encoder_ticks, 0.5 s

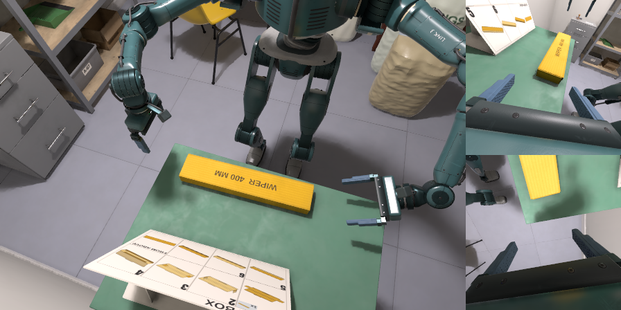R joints 74 46 -65 80 78 -100 -63, 538 -302 153, 0 3 -100, 100 5 0, 110. L joints 95 50 -144 65 -158 -62 53, 535 290 82, 24 -88 -41, -97 -26 0, 110. Torso joints 388. Base. Camera 906 110 871, -45 -20 -87, -34 94 -4
2889,2570,1313,2955,2932,905,1334,110,3124,2621,411,2788,249,1340,2649,110,388,0,0,2048

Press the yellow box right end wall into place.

done
